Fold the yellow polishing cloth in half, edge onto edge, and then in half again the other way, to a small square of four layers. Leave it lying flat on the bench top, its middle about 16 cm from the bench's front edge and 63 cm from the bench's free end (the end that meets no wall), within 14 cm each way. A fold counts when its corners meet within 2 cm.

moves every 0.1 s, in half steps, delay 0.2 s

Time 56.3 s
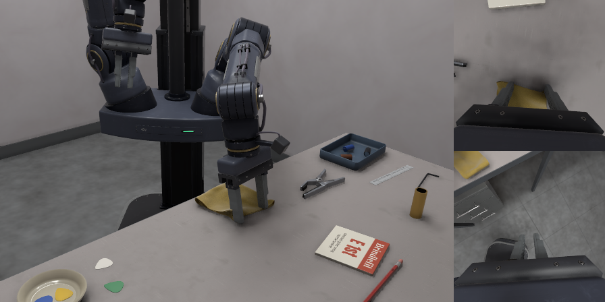C525 R437585518493595468405484472018e400506600 L512628450515598487432501427065e510558535

L503478503499500501500
L504462507
L505450512
L506440519
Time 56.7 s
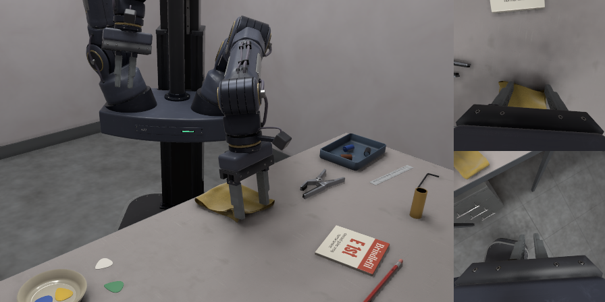C525 R437585518493595468405484472018e400506600 L513624451515598487432500427065e511555536

L508438527
L512436543
L514436555
L515436562e531430553
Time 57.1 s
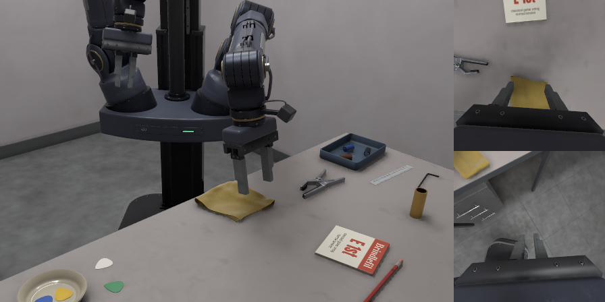C525 R437585518493595468405484472018e400506600 L515611456515598486432500427065e514544542

L514440557
L512454546
L505470530
L502484517
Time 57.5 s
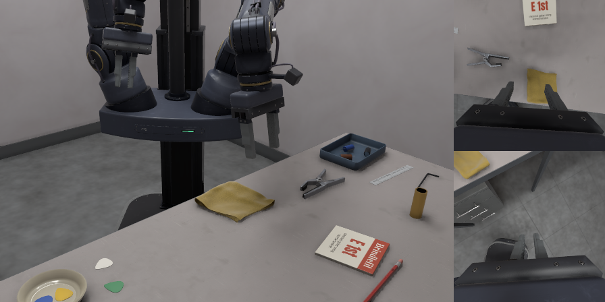C525 R437585519493595468405484472018e400506600 L518598468515598486432500427065e519531553

hold
hold
hold
hold
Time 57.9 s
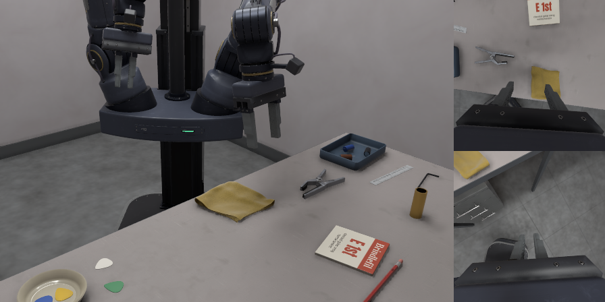C525 R437585518493595468405484472018e400506600 L518597470515598487432500427065e520529555

hold
hold
hold
hold
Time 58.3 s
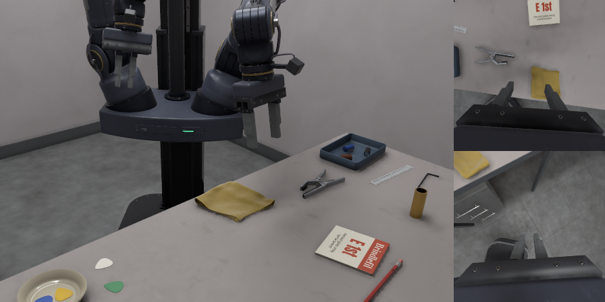C525 R437585518493595468405484472018e400506600 L518597470515598487432500427065e520529555

hold
hold
hold
hold
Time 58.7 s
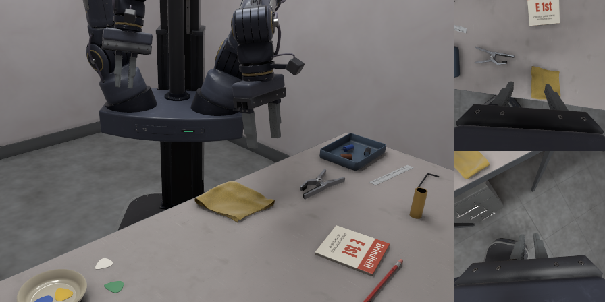C525 R437585518493595468405484472018e400506600 L518597470515598487432500427065e520529555

done
